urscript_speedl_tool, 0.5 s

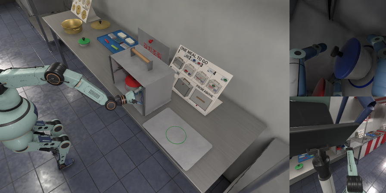R 24 862 828, 94 -2 35, 2 100 0, 110, tips 0 -35 147, 65 38 147, -68 39 147. Base. Camera 938, 1 73 68, 100 -1 0

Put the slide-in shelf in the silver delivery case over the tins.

speedl(in_tool([0.000, -0.004, -0.133, 0.00, 0.00, 0.00]), a=5)
rq_move(57)
set_thumb([0.000, 0.000, 0.000])
set_index([0.000, 0.000, 0.000])
set_middle([0.000, 0.000, 0.000])
set_base([0.000, 0.000, 0.000])
